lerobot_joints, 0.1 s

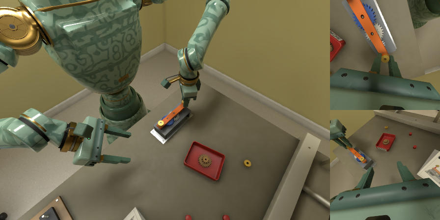R joints 49 74 -45 127 -114 51 -16, 484 -223 175, 51 58 -64, 75 -66 0, 66. L joints 111 21 -116 101 -107 79 -77, 470 80 93, 1 1 -100, -75 66 0, 21. Torso joints 285. Base. Camera 676 -265 588, -39 42 -82, 73 68 0
{"right_j1.pos": 48.6, "right_j2.pos": 74.2, "right_j3.pos": -44.6, "right_j4.pos": 127.1, "right_j5.pos": -113.9, "right_j6.pos": 50.5, "right_j7.pos": -15.9, "right_grip.pos": 60, "left_j1.pos": 111.3, "left_j2.pos": 20.8, "left_j3.pos": -116.1, "left_j4.pos": 101.4, "left_j5.pos": -106.6, "left_j6.pos": 79.5, "left_j7.pos": -76.7, "left_grip.pos": 19, "t1.pos": 284.7, "forward.pos": 0.0, "left.pos": 0.0, "turn_left.pos": 0.0}

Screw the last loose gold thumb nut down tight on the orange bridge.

{"right_j1.pos": 48.6, "right_j2.pos": 74.3, "right_j3.pos": -44.6, "right_j4.pos": 127.0, "right_j5.pos": -113.8, "right_j6.pos": 50.5, "right_j7.pos": -16.0, "right_grip.pos": 60, "left_j1.pos": 112.6, "left_j2.pos": 20.0, "left_j3.pos": -118.0, "left_j4.pos": 101.3, "left_j5.pos": -104.4, "left_j6.pos": 77.2, "left_j7.pos": -105.6, "left_grip.pos": 14, "t1.pos": 284.6, "forward.pos": -0.2, "left.pos": 0.0, "turn_left.pos": 0.0}
